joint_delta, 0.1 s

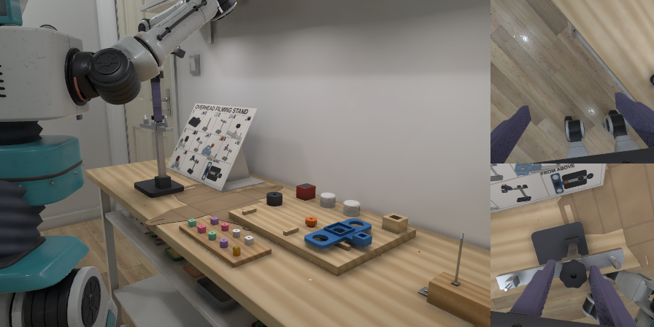R joints -33 135 43 109 124 -80 123, 410 -258 249, 0 -1 -100, -98 -20 0, 51. L joints 90 17 -64 78 84 -115 59, 508 92 247, 0 0 -100, 0 -100 0, 128. Torso joints 305. Base. Camera -729 -469 359, 97 -5 -23, -6 -100 -1

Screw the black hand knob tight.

R466476547502472475249500 L499500499500499501500500 T501 B500500500
